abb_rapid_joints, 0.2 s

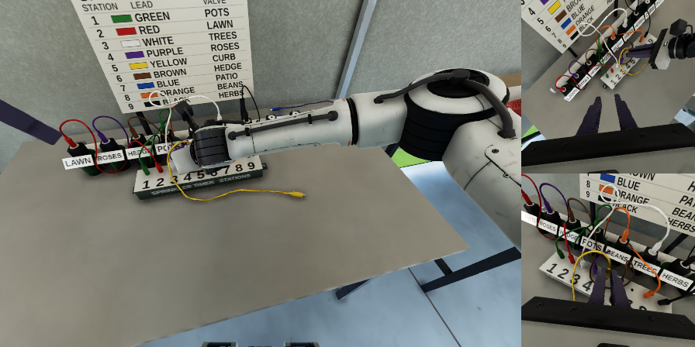R joints 90 -2 -107 85 45 -53 77, 555 172 82, 61 38 -70, 53 -85 0, 11. L joints 111 80 -82 112 102 -95 8, 428 367 270, 31 -15 -94, -43 -90 0, 32. Torso joints 330. Base. Head 0 50. Camera 147 0 495, 64 0 -76, 0 -100 0
T_ROB_R: MoveAbsJ [90.0,-1.9,-106.9,84.5,44.9,-52.7,76.6], vmax, fine, tool0;
T_ROB_R: g_MoveTo 11.3;
T_ROB_L: MoveAbsJ [110.8,80.4,-82.2,111.8,101.5,-95.0,8.4], vmax, fine, tool0;
T_ROB_L: g_MoveTo 31.6;
Set_torso [330.3];
Set_base [0.0,0.0,0.0];
Set_head [0.1,49.8];

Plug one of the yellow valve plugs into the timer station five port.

T_ROB_R: g_MoveTo 0.4;
Set_head [0.3,49.8];
